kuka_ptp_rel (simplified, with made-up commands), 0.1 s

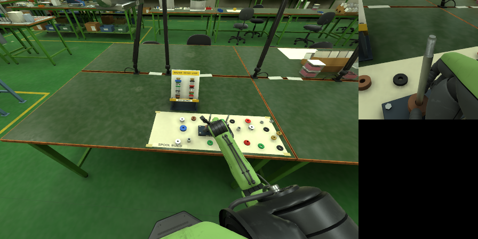R joints 5 25 104 -72 77, 543 -341 43, 39 21 -90, 48 -88 0, 16, tips 17 25 107, 17 67 108, 6 45 63, -10 43 57. Torso joints 649. Base. Head -18 48. Camera 125 -25 663, 64 -21 -74, -31 -95 0

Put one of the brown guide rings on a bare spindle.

PTP_REL {A1 -0.05, A2 -0.11, A3 -0.36, A4 0.41, A5 -0.04}
GRIP(0.7)
SET_thumb({thumb_x -0.4, thumb_y -3.0, thumb_z 1.1})
SET_index({index_x -1.1, index_y 4.9, index_z 2.0})
